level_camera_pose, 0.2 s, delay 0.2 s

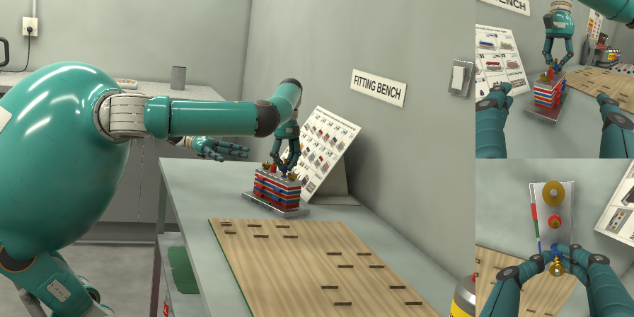R 192 442 1768, 5 100 -2, 80 -3 60, 6, tips 0 -12 144, 12 11 146, -12 12 146. L 32 454 1877, 84 9 -53, -54 0 -84, 126, tips 0 75 145, 12 -74 147, -12 -74 147. Base. Camera 583, 3 24 97, 99 -11 0
R548611692505600498580497560006t500500500i500500500m500500500 L508613719584509447446500416126t500500500i500500500m500500500 B500500500

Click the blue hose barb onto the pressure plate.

R548611692505600498580497560000t500520490i500485493m500481492
